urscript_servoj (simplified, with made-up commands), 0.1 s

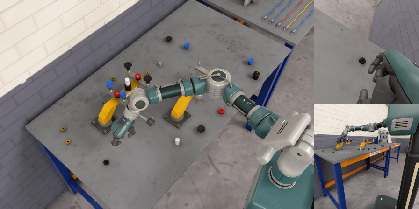R joints 85 32 -90 72 104 -53 -31, 647 -36 948, 0 0 -100, 42 91 0, 21, tips 16 21 106, 17 71 107, 6 43 74, -10 40 66, -21 39 59. Torso joints 693. Base. Camera 204 488 2155, 27 -51 -82, -89 -45 -2
servoj([1.4794, 0.5552, -1.5645, 1.2631, 1.8234, -0.9301, -0.5356])
rq_move(198)
set_thumb([0.016, 0.021, 0.106])
set_index([0.017, 0.071, 0.107])
set_middle([0.006, 0.043, 0.074])
set_ring([-0.010, 0.040, 0.066])
set_little([-0.021, 0.039, 0.059])
set_torso([0.693])
set_base([0.000, 0.000, 0.0000])

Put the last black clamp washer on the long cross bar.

servoj([1.4515, 0.4093, -1.5948, 1.1128, 1.7968, -0.8600, -0.4955])
rq_move(199)
set_thumb([0.017, 0.022, 0.106])
set_index([0.017, 0.072, 0.107])
set_middle([0.006, 0.044, 0.075])
set_ring([-0.010, 0.040, 0.067])
set_little([-0.021, 0.039, 0.060])
set_base([0.000, 0.000, -0.0001])
